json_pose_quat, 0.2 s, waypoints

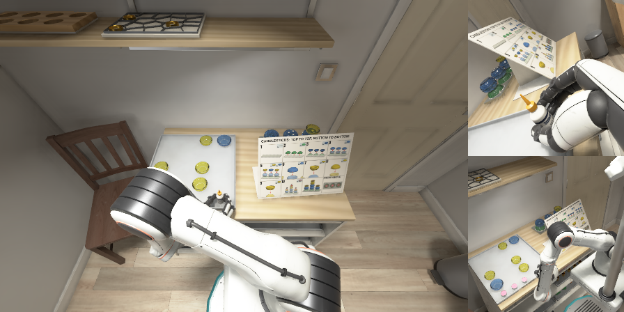R 410 220 51, 91 -17 -38, -18 -98 1, 28, tips 22 40 177, 34 89 178, 9 90 177, -14 59 84, -30 58 76. Base. Head 0 50. Camera 17 159 828, 64 0 -77, 0 -100 0
{"arm": {"position": [0.410, 0.220, 0.051], "rotation": [0.053, 0.828, -0.073, 0.553], "gripper": 0.028, "thumb": [0.022, 0.040, 0.177], "index": [0.034, 0.089, 0.178], "middle": [0.009, 0.090, 0.177], "ring": [-0.014, 0.059, 0.084], "little": [-0.030, 0.058, 0.076]}, "base": [0.000, 0.000, 0.000], "head": [-0.001, 0.881]}

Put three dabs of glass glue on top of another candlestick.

{"arm": {"thumb": [0.023, 0.040, 0.177], "index": [0.034, 0.090, 0.178], "middle": [0.009, 0.091, 0.177], "ring": [-0.014, 0.060, 0.083]}}
